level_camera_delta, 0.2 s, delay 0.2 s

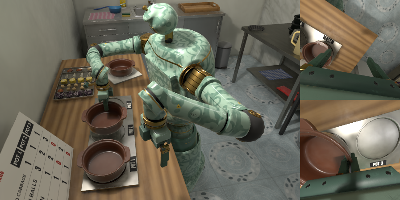R -238 693 869, 1 100 -2, -11 2 99, 8. L 10 541 454, 0 100 0, 45 0 -89, 110. Base. Camera 794, -1 60 80, 100 1 0

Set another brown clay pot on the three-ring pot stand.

R502522490496501500492 L500500501500500500500 B500500500
